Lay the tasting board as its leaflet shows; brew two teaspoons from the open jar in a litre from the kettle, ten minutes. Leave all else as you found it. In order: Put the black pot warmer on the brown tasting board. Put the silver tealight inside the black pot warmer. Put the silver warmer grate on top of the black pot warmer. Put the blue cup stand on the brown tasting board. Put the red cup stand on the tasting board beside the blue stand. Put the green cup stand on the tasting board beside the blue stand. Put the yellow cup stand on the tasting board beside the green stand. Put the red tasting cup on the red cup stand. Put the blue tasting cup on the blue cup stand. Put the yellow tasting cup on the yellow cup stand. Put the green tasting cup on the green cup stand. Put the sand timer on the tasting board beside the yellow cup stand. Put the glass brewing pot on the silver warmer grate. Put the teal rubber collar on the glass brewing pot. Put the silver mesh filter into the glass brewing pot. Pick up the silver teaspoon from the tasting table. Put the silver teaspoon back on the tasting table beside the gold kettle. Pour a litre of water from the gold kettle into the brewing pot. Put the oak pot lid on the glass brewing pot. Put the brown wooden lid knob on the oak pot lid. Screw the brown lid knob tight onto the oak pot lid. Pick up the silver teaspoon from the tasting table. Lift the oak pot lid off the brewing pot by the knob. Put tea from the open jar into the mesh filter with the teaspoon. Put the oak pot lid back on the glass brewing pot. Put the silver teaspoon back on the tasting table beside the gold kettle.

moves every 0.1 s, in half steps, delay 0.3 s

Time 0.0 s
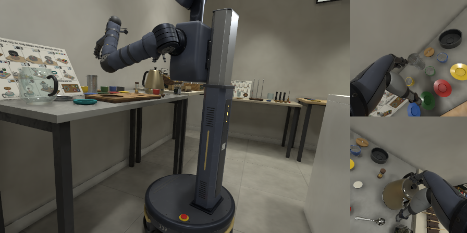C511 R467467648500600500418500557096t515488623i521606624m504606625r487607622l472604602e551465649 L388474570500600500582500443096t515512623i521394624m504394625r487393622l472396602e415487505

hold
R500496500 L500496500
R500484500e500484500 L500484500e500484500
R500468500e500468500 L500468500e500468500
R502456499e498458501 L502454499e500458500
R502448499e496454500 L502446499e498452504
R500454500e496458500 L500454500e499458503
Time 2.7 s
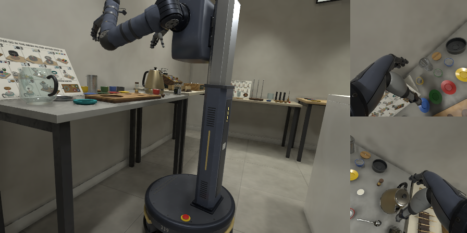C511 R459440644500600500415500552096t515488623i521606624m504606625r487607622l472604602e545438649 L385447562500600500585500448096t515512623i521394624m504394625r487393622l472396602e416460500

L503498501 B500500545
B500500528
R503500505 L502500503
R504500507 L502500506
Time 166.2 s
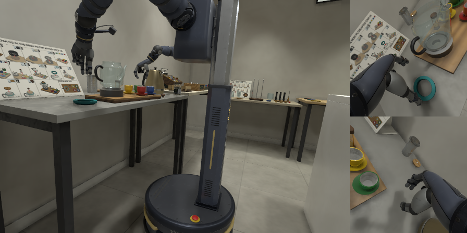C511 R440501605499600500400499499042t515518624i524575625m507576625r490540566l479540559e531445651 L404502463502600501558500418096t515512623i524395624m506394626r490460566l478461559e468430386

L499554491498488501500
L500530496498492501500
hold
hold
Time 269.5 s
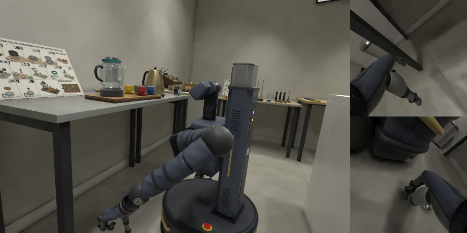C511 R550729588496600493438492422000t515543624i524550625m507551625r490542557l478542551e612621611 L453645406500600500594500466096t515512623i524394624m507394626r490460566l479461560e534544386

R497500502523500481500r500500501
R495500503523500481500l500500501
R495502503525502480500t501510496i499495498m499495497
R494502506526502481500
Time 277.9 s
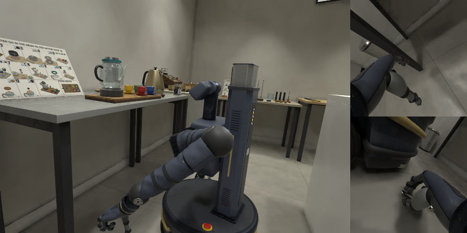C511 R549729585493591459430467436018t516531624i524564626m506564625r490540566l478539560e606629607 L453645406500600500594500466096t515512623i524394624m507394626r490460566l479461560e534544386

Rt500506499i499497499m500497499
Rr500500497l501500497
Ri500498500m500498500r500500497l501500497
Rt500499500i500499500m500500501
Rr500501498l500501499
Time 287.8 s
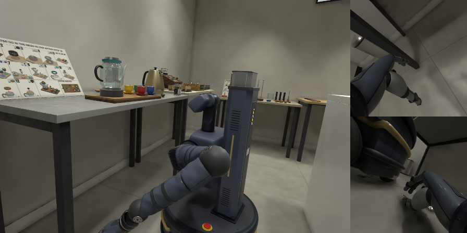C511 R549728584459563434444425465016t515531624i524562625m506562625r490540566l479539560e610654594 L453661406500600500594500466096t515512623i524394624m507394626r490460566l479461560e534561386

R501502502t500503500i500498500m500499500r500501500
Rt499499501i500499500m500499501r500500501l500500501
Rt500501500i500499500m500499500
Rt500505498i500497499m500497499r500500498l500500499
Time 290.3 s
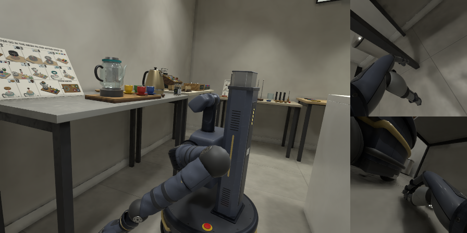C511 R550729584459563434443425465000t515543624i524553625m506553624r491540560l479539555e609654594 L453661406500600500594500466096t515512623i524394624m507394626r490460566l479461560e534561386

R501500497497514499500m500501500r500500501e520506476
R499500498497516499500l500500502e521510466
R497500495
R494500494500504500500e504504483
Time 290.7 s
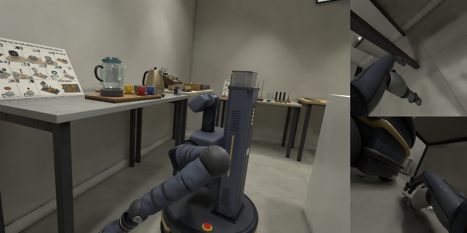C511 R549728584456563435441426468014t515532625i524561626m506561625r490540566l479539558e612654592 L453661406500600500594500466096t515512623i524394624m507394626r490460566l479461560e534561386

R494500494
R496502493
R495500496
R496500498
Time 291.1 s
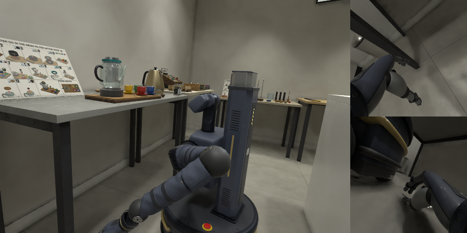C511 R548728583452562438439426472014t515532625i524561626m506562625r490540566l478539559e614655588 L453661406500600500594500466096t515512623i524394624m507394626r490460566l479461560e534561386

hold
hold
hold
hold
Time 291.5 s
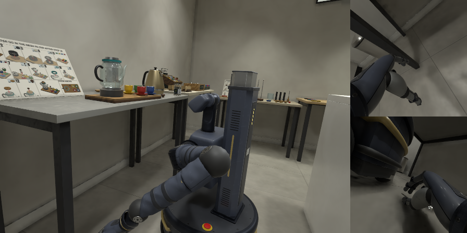C511 R547728582452562438439426472014t515532625i524561626m506562625r490540566l478539559e614656587 L453661406500600500594500466096t515512623i524394624m507394626r490460566l479461560e534561386

R500502500
hold
R500502500
hold
R499500498
R496500498
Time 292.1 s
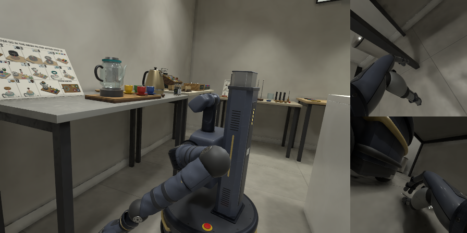C511 R547729582452562438439425472014t515532625i524561626m506562625r490540566l478539559e613656587 L453661406500600500594500466096t515512623i524394624m507394626r490460566l479461560e534561386

R495500496
hold
hold
hold
R503502501t500503499i500498499m500499499
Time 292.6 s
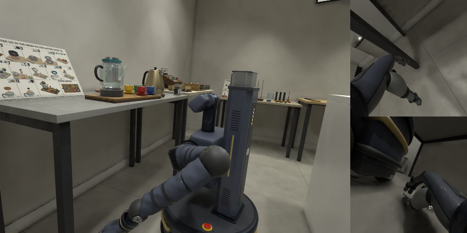C511 R547729582452562438439426472014t515532625i524561626m506562625r490540566l478539559e613656587 L453661406500600500594500466096t515512623i524394624m507394626r490460566l479461560e534561386

Rt500508498i499496499m500497499r500500497l501501498
R500502500m500497499l501501497
R500502500t500504499r500500497
R503502501t500498501i501499501m500499501r500500502l500500502
R504502502t500498500i501501500m500501500r500500502
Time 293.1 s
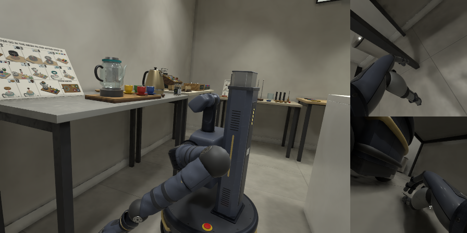C511 R547729582452562438439426472010t515535624i523559625m506561625r490540566l478539559e613656587 L453661406500600500594500466096t515512623i524394624m507394626r490460566l479461560e534561386

R501502502t500503499i500498499m500498499r500501499l501500500
Rt500505499m500497499r500500497l501500497
Rr500500497
R503502501i500498500r500500497l500500498
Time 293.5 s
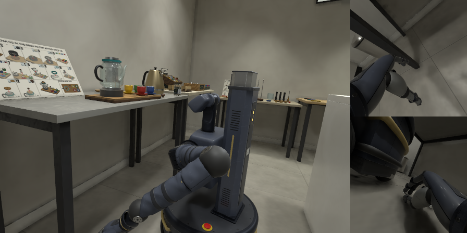C511 R547729582452562438439426472006t515537623i524558625m506559625r490540565l479539559e613657587 L453661406500600500594500466096t515512623i524394624m507394626r490460566l479461560e534561386

Rr500500497l500500498
Rt500502499l500500498
Rt500503499m500499500r500501497l500501498
hold
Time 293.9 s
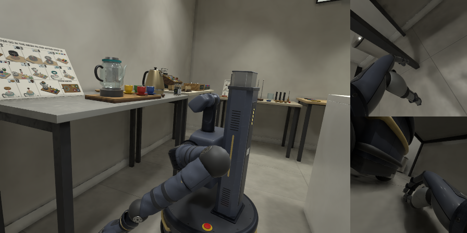C511 R548730582452562438439426472001t515541623i523556625m506556624r490540561l479539555e612657587 L453661406500600500594500466096t515512623i524394624m507394626r490460566l479461560e534561386

Ri499498500l500501499
Rr500501499l500501499
R500500500502500499500m500498499
R498498501505498497500i500498499r500501499
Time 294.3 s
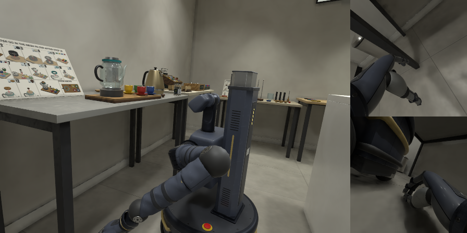C511 R548730582452562438439426472000t515541623i524556625m506556624r490541558l478540553e612657587 L453661406500600500594500466096t515512623i524394624m507394626r490460566l479461560e534561386

R498496501510498494500
R498496501518498487500
R498494501524496482500
R497492502529494482500
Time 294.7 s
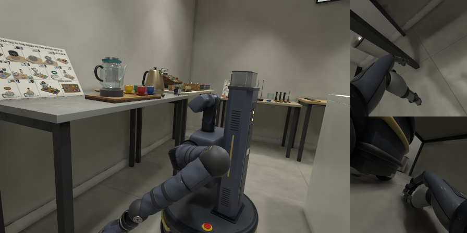C511 R547730582454565439438427470000t515541623i523555625m507556624r490542558l478541552e615655587 L453661406500600500594500466096t515512623i524394624m507394626r490460566l479461560e534561386

R496492500530494481500
R496492500532496480500
R497492499531496478500e526452533
R497494499531494478500e514454541
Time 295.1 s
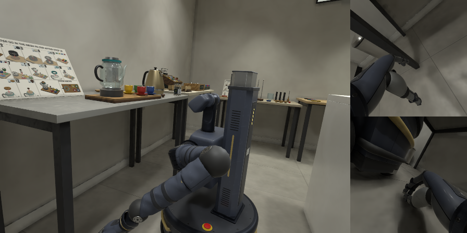C511 R547729583465581452431443455000t515541623i523555625m507556624r490542557l478541552e624647591 L453661406500600500594500466096t515512623i524394624m507394626r490460566l479461560e534561386

R497496502531494478500
R496496500531496478500
R496496500529496479500t501503499
R496496500528496477500
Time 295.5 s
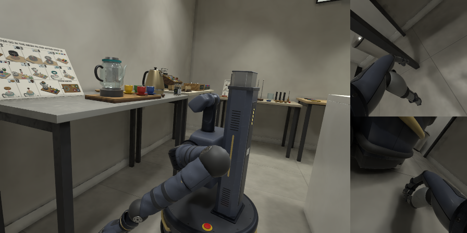C511 R547728583480593470426465442000t515541623i523555625m507556624r490542557l478541552e627639597 L453661406500600500594500466096t515512623i524394624m507394626r490460566l479461560e534560386

R494496502527498476500
R495496503526500474500
R495498503528500473500
R495500503529500475500
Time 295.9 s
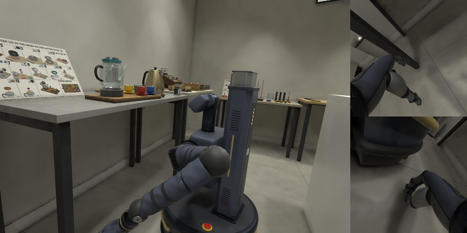C511 R547728584497600491425492435000t515541623i523555625m507556624r490542557l478541552e625631606 L453661406500600500594500466096t515512623i524394624m507394626r490460566l479461560e534560386

R495502503529500475500
R493502504528500473500
R493502504526500477500
R498502504520500483500
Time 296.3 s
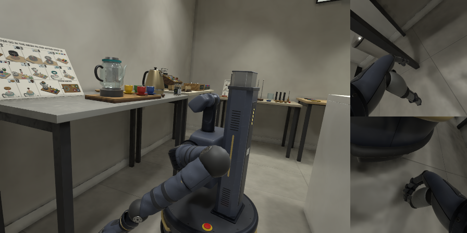C511 R546728586516598512426520436000t516541623i523555625m507556624r490542557l478541552e621633608 L453661406500600500594500466096t515512623i524394624m507394626r490460566l479461560e534560386

R498500501511500488500
R497500499506500494500
hold
hold
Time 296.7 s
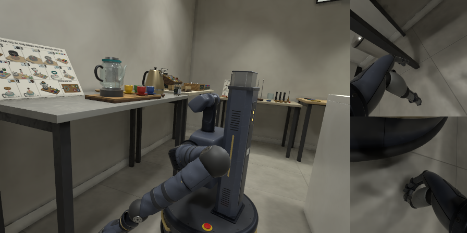C511 R546728587532590530432544442000t516541623i523555625m507556624r490542557l478541552e616642605 L453661406500600500594500466096t515512623i524394624m507394626r490460566l479461560e534560386

Rt500502500m500499500
Rt500501500i500499500
Rt500499500i500501500m500501500
Rt500498500i500502500m500502500
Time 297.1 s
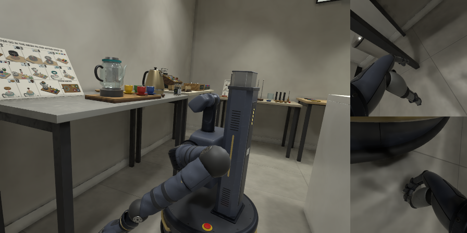C511 R546728587535588532433547443000t516541623i523555625m507556624r490542557l478541552e615643604 L453661406500600500594500466096t515512623i524394624m507394626r490460566l479461560e534561386

hold
hold
Rt500495500i500504500m500504500r500500502l501499502
Rt500493501i500505501l500499504
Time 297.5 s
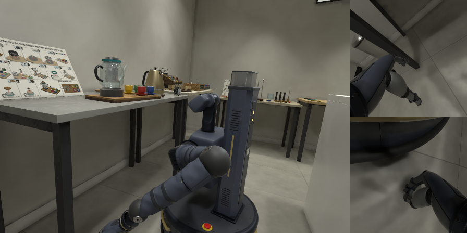C511 R546728587535588532433547443002t515540623i523557625m507557624r490542557l478541552e615643604 L453661406500600500594500466096t515512623i524394624m507394626r490460566l479461560e534561386

R500498500t500493501i500505501m500504501r500498506
R500496500t500492501i500506501m500506501r500500504l500500503
R500496500r500501503
R500496500i500503500r500500502l500500502
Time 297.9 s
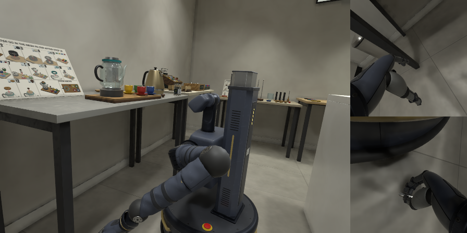C511 R546728587535588532433547443010t515535623i523560625m507561624r490542559l478540554e615643604 L453661406500600500594500466096t515512623i524394624m507394626r490460566l479461560e534561386

R500496500r500499503
R500494500
R500490500
R499484498l501499501
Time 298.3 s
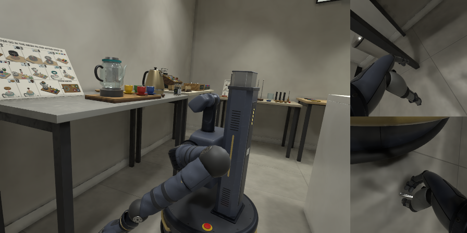C511 R546727587535588532433547443023t515528624i523566626m507566625r490541564l478540558e615643604 L453661406500600500594500466096t515512623i524394624m507394626r490460566l479461560e534561386

R498478497
R499474498494500506500
R500474500489500512500
R504476502483500518500
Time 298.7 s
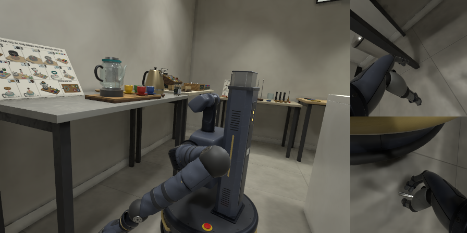C511 R546724587534588532433547443023t515528624i523566626m507566625r490541566l478540559e615641605 L453661406500600500594500466096t515512623i524394624m507394626r490460566l479461560e534561386

R505478504479498523500
R506478506477498524500
R506476506477500524500
R506478506477500524500
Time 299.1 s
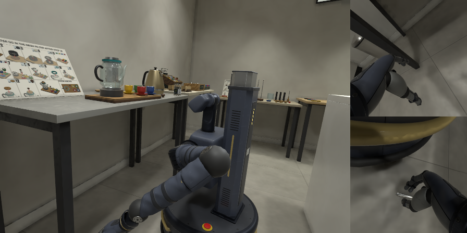C511 R546719587525594523429534439024t515527624i523566626m507566625r490541566l479539559e620632610 L453661406500600500594500466096t515512623i524394624m507394626r490460566l479461560e534561386

R503480505479500523500
R503486505485500517500
R502492503490502511500
hold
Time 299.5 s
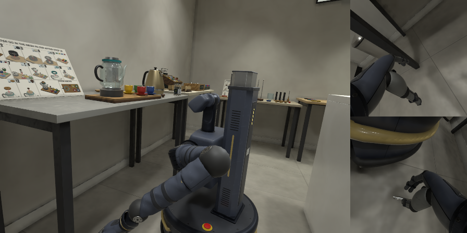C511 R546714587507600507425510434024t515527624i523566626m507566625r490541566l479539559e624619615 L453661406500600500594500466096t515512623i524394624m507394626r490460566l479461560e534561386

R502500499498500501500
R500500500
hold
hold
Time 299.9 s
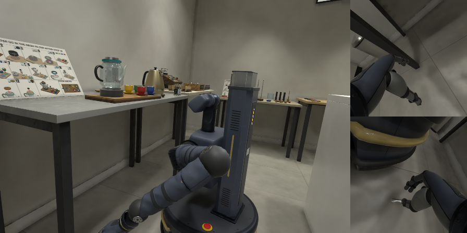C511 R546712587500600500424500435024t515527624i523566626m507566625r490541566l479539559e624616616 L453661406500600500594500466096t515512623i524394624m507394626r490460566l479461560e534561386

L500496500
Re501502494 L500492500e500492500
Re502502492 L500486500e499486498
R500502500e501500490 L500482500e499482498
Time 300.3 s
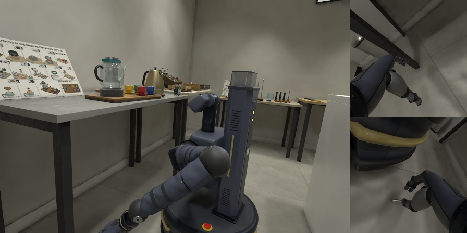C511 R546712587500600500424500434024t515527624i523566626m507566625r490541566l479539559e624616616 L453661406500600500594500466096t515512623i524394624m507394626r490460566l479461560e534560386

Re499500491 L500478500e500478500
Re498498489 L500474500e498472501
Re497496488 L500470500e500468500
Re496494486 L500466500e500464500
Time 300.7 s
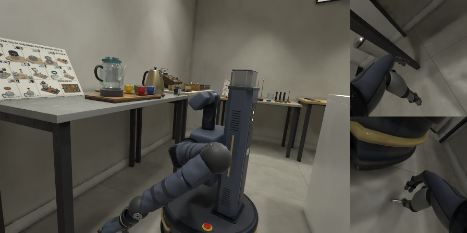C511 R546712587500600500424500434024t515527624i523566626m507566625r490541566l479539559e624616614 L453657406500600500594500466096t515512623i524394624m507394626r490460566l479461560e534557386

R502502499e495494484 L500462500e500462500
Re495492484 L500460500e500460500
R500500500e492492484 L500458500e503460501
Re492490484 L500458500e503460501
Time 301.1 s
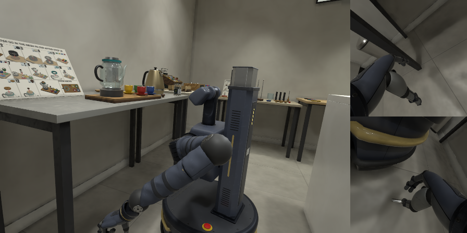C511 R546712587500600500425500434024t515527624i523566626m507566625r490541566l479539559e623615611 L453649406500600500594500466096t515512623i524394624m507394626r490460566l479461560e534549386

Re492490484 L500458500e501458502
Re492490484 L500458500e503460501
Re491490482 L500458500e503462501
Re489488483 L500460500e500460500
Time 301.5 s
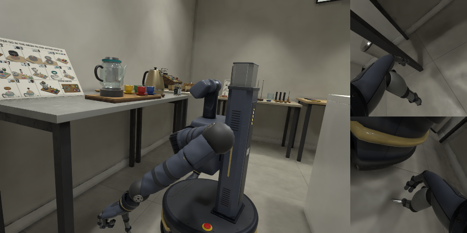C511 R546712587500600500424500435024t515527624i523566626m507566625r490541566l479539559e622613608 L453640406500600500594500466096t515512623i524394624m507394626r490460566l479461560e534540386

Re489488483 L500464500e497460499
Re488488481 L500466500e494462499
R500498500e489488483 L500470500e496466498
Re490490488 L500474500e497472499
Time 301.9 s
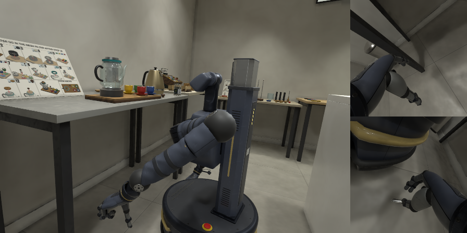C511 R546712587500600500425500434024t515527624i523566626m507566625r490541566l479539559e620611605 L453632406500600500594500466096t515512623i524394624m507394626r490460566l479461560e535533386

Re492494491 L500480500e500478500
Re496494493 L500484500e500484500
L500488500e500490500
R500498500 Le500494500
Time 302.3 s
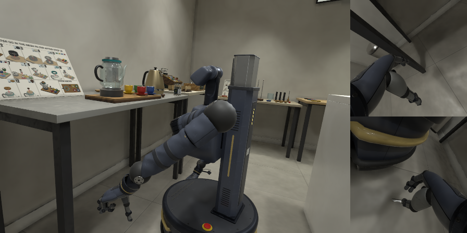C511 R546712587500600500425500434024t515527624i523566626m507566625r490541566l479539559e617608601 L453625406500600500594500466096t515512623i524394624m507394626r490460566l479461560e534525386

hold
hold
hold
Ri500501500
